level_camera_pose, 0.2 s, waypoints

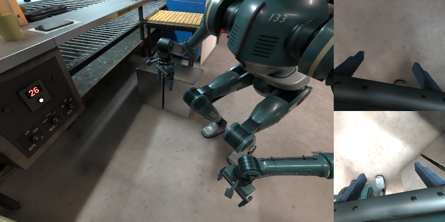R 2 483 743, 0 100 0, -51 0 86, 110. L 288 695 252, 0 100 0, -51 0 86, 110. Camera 935, 2 68 73, 100 -3 0
R500621436500600500449500586110 L572674313500600500449500586110

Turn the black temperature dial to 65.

R499621435499600503446497584070
